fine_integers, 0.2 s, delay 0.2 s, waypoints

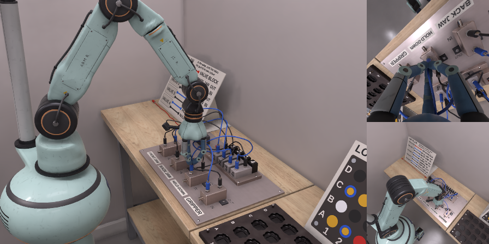R 355 -176 97, -8 -2 -100, 97 24 -9, 1, tips 0 -7 148, 7 4 146, -9 7 147. Camera -279 -1015 755, 53 73 -44, 81 -59 -2
35515,-17565,9723,-19062,-24269,1021,149,0,-686,14780,735,389,14649,-866,685,14728

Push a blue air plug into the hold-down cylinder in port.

35466,-17628,9229,-19085,-24303,1018,0,0,-216,14557,649,458,14612,-426,-147,14411
